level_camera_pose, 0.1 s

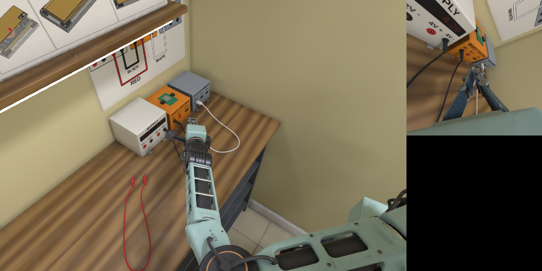R -26 675 672, -8 39 92, 13 -91 39, 7. Camera 761, 2 74 67, 100 -2 0
R494669418492539592513409539007

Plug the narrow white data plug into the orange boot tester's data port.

R498670430498516599496401516000
